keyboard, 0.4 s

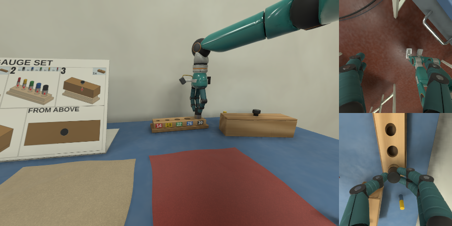R 122 123 558, 0 100 2, -20 -2 98, 18, tips 0 -23 145, 12 11 146, -12 12 146. L -392 147 -220, 0 100 0, 70 0 72, 126, tips 0 75 145, 12 -74 147, -12 -74 147. Base. Head -46 14. Camera 1063, 0 25 97, 100 0 0

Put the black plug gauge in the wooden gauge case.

R> f8 x14
